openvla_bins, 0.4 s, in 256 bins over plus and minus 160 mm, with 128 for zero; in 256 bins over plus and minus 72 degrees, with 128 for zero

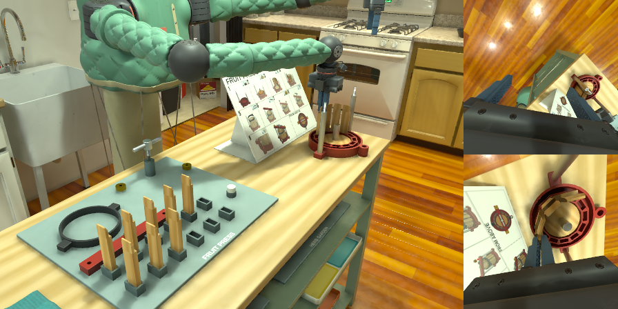R 324 -165 1399, 0 89 46, 77 29 -57, 5. L 553 -495 1543, 0 89 45, -16 45 -88, 110. Base. Camera 615, 0 -89 -45

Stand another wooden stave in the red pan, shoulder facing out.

128 128 128 128 128 129 65 128 128 128 128 128 128 255 128 128 128
